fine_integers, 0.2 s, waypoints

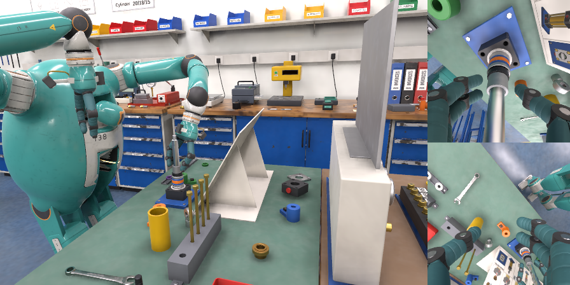R 323 -276 308, 0 0 -100, -77 64 0, 48, tips 0 -33 146, 12 33 147, -12 32 146. L 404 5 124, -22 -33 -92, 86 -50 -3, 44, tips 0 31 145, 12 -30 147, -12 -30 147. Base. Camera 843 -850 457, -33 91 -26, 94 33 -4
32275,-27616,30794,-13390,28385,49,4842,0,-3339,14550,1151,3259,14683,-1152,3167,14644,40448,535,12414,25183,14577,-5423,4382,0,3087,14539,1152,-2997,14682,-1151,-3013,14681,0,0,0

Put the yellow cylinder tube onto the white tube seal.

37924,-26960,26021,-11626,29186,68,6512,0,-4239,14550,1151,4059,14683,-1151,4067,14644,41747,2961,14703,25085,14454,-5375,4404,0,3052,14531,1152,-2944,14672,-1152,-3051,14675,-5,-27,1
